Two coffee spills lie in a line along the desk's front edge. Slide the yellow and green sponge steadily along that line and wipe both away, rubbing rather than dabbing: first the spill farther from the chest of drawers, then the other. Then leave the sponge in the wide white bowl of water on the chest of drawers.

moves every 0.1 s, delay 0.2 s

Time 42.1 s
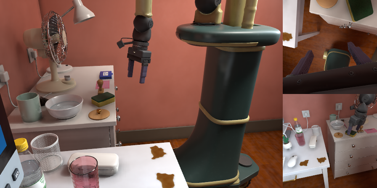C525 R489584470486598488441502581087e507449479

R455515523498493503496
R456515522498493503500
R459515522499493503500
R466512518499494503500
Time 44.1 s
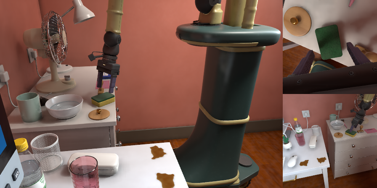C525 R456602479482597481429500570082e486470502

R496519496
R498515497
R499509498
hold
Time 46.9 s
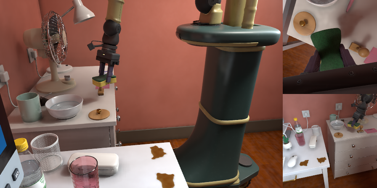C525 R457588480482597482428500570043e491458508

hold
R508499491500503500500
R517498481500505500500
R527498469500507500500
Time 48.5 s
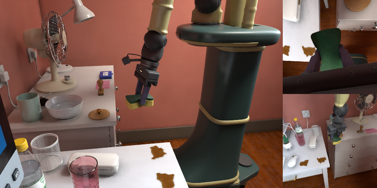C525 R502593429476597491465500594043e536461444

R531516458499509500500
R530516460500509501500
R528515462500508500500
R522511470500506500500
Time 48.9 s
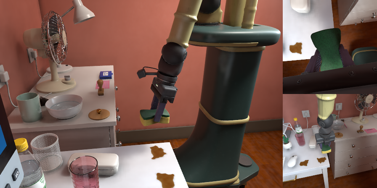C525 R515600412475597494479500598043e554471433

R514508480500504500500
R508504490
hold
R501499500
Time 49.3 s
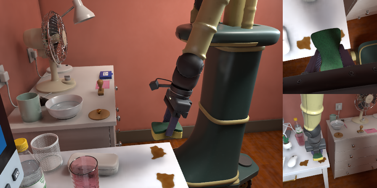C525 R522604402475597497486500599043e564478429

R499499500499500500500
hold
R500500500500500500500
hold
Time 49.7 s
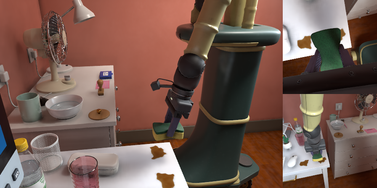C525 R522604402474597496486501599043e563477429

R500500500
R500500498
R499504490
R498510478
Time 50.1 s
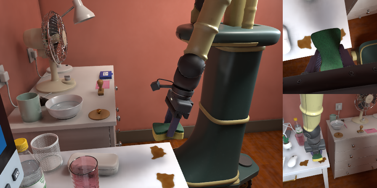C525 R522604402474597496485500599043e564478429

R497516465
R497520456
R497521454
R496521456
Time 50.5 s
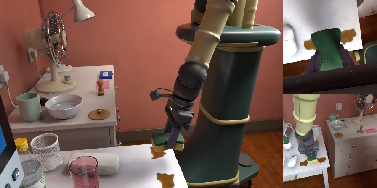C525 R521610388474597496486500599043e565490426

R498524465
R499526477
R500523487
R500518494
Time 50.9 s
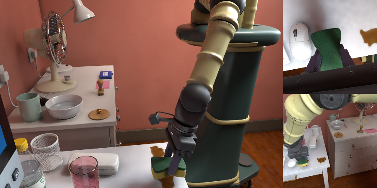C525 R520621373474597497486500599043e563510425

R500514498
R500512500
R500507500
hold
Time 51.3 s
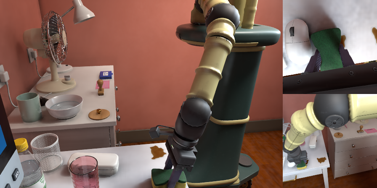C525 R520627371474597496486500599043e562519426

hold
R499502510
R498501519
R497501524
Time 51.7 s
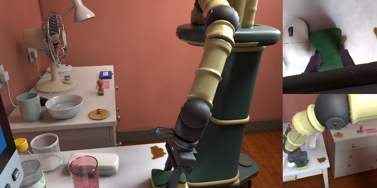C525 R520627372474597496486500599043e562518426

R497501526
R496501526
R496501526
R497501526
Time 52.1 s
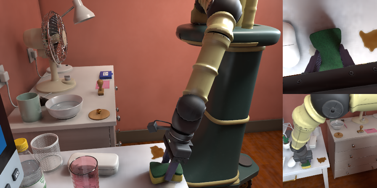C525 R519627382474596495486501599043e562510425

R497501526
R497501526
R497501526
R497501526
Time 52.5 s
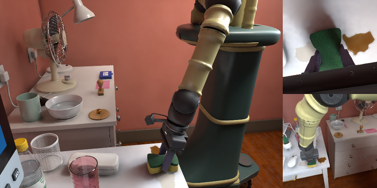C525 R517627392474597495486501599043e560504425

R497501526
R497501526
R497501526
R497501526
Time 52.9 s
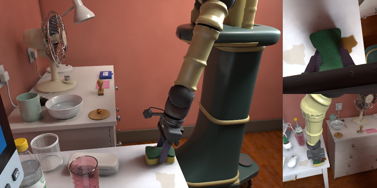C525 R516627402474597495486501599043e556500426

R497501525
R497501525
R498500523
R498495518
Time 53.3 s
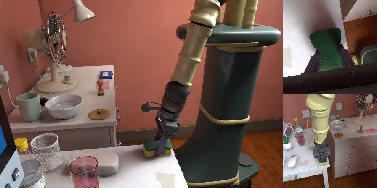C525 R514627412474597495486501599043e551497427

R499490512
R499484506
R498481503
R494473502
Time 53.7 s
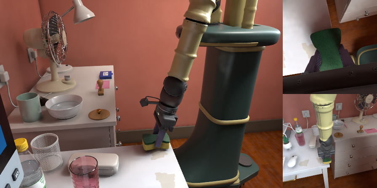C525 R514623417474597496485501599043e549492429

R493467503
R494468502
R496476502
R497488500
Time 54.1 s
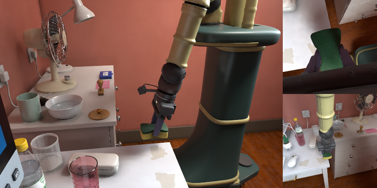C525 R511611418474597496486501599043e548480431

R499496500
hold
hold
R492494503500499500500
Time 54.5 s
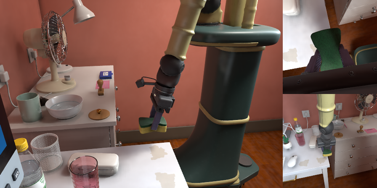C525 R510608418474597496486500599043e548477432

R482486507500498500500
R471478511500497500500
R465474513500496500500
R461472514500496500500
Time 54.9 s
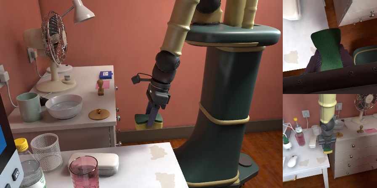C525 R503602420474597495483500599043e542472436

R459472515500496500500
R457475516501496500500
R455479516500496500500
R454484516500496500500
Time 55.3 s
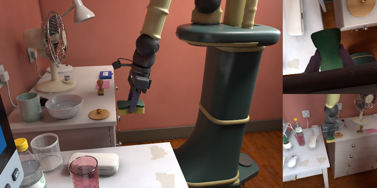C525 R486591426475597494477500597043e528463447

R453488518500495500500
R452494518500495500500
R451499517500495500500
R452501516500495500500e464513533
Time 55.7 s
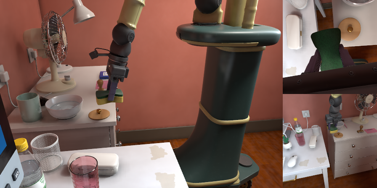C525 R465586433475597492470500595043e513462460

R452501517500495500500
R451501518500495500500
R452501517500496500500
R454501517500496501500
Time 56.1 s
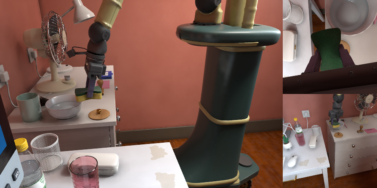C525 R444586440476597491463500593043e498469474

R458501516499496501500
R467501513499497500500
R477501509500498500500
R489500504
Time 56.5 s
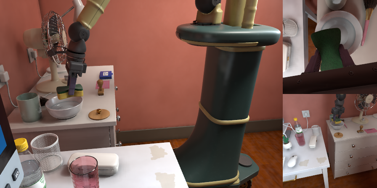C525 R426587446477597489458500591043e489478484

R498499500
hold
R499500501
R499502501
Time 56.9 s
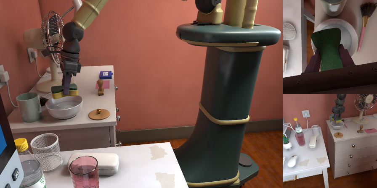C525 R423587447477597489457500590043e488480485

R498510502
R497520502
R495529502
R495532502
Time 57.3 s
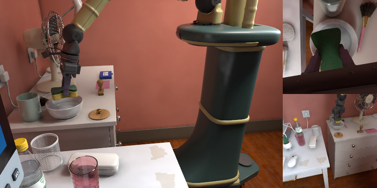C525 R422592447477597489457500590043e487484485

R496528502
R498521500
R499516499
R500513499
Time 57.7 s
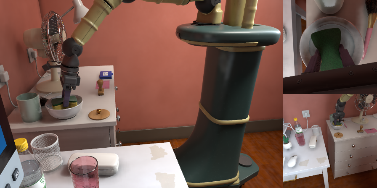C525 R420604448477597489457500590043e485496485

hold
R500501500
hold
hold
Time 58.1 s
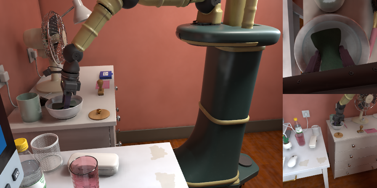C525 R420607448477597489457500590043e485499485

hold
R500500501
R500501499
R500500499500500500533
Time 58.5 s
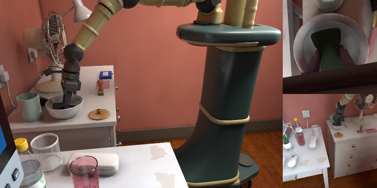C525 R420607448477597489457500590043e485499485

hold
hold
hold
R501495501
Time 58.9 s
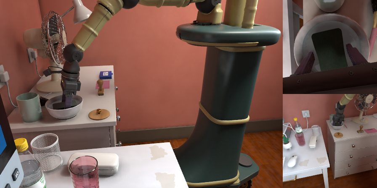C525 R420607448477597489457500590076e485499485

R503486502
R505476503
R507470504
R509467505
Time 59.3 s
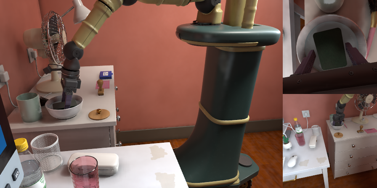C525 R421602449476597489457500590076e485493485

R513466507
R517466508
R520467509
R517473508
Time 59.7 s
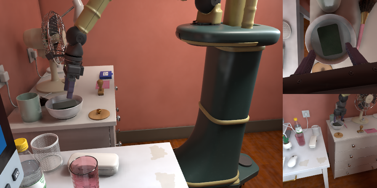C525 R427588451476596489457500590076e489476487

R512480507
R507488504
R503495502
hold
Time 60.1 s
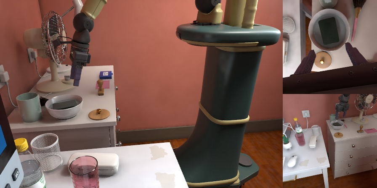C525 R432578454476596489457500590076e492465489

hold
R501500500
hold
R501500499
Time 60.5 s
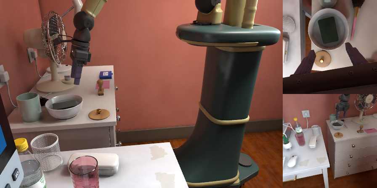C525 R432578454477597489457500590076e492465489

hold
hold
hold
hold
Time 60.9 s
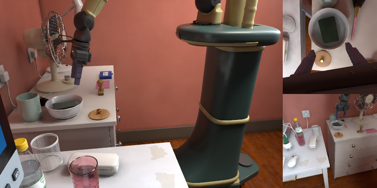C525 R432578454477597489457500590076e492465489

hold
hold
R500499500
R500500499
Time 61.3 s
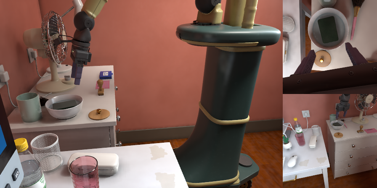C525 R433578454476597489457500590076e492465489

R500500499
hold
hold
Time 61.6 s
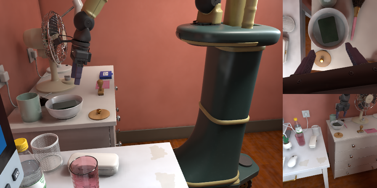C525 R433578454477597489457500590076e492465489

R500499500
hold
hold
R500500501
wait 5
R499500501
hold
hold
hold
R500500501
hold
R501499500
R501499498
done
